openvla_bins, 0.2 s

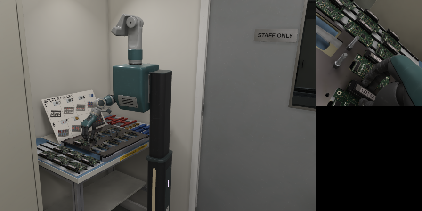R -429 199 1667, -3 97 25, -56 19 -80, 19, tips 15 29 124, 24 64 125, 6 64 125, -10 43 56, -22 42 51. Base. Camera 669, 2 -97 -26

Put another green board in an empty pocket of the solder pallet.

128 125 127 128 128 128 68 128 125 128 128 131 128 128 131 128 128 128 128 128 128 128 128 128 128
